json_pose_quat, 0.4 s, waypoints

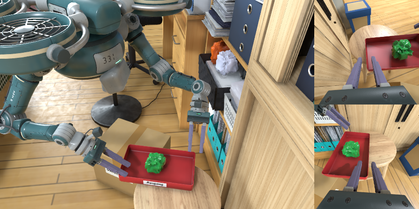R 338 -165 517, 69 41 -59, 50 -86 -1, 29. L 476 56 519, 37 -65 -66, -87 -50 0, 29. Camera 770 -517 1216, -50 61 -61, 77 63 -1
{"right": {"position": [0.338, -0.165, 0.517], "rotation": [0.122, -0.862, -0.230, -0.436], "gripper": 0.029}, "left": {"position": [0.476, 0.056, 0.519], "rotation": [0.208, 0.787, -0.456, 0.358], "gripper": 0.029}}

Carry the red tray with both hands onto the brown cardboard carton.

{"right": {"position": [0.362, -0.157, 0.474], "rotation": [0.118, -0.860, -0.227, -0.442]}, "left": {"position": [0.490, 0.036, 0.475], "rotation": [0.208, 0.786, -0.460, 0.358]}}
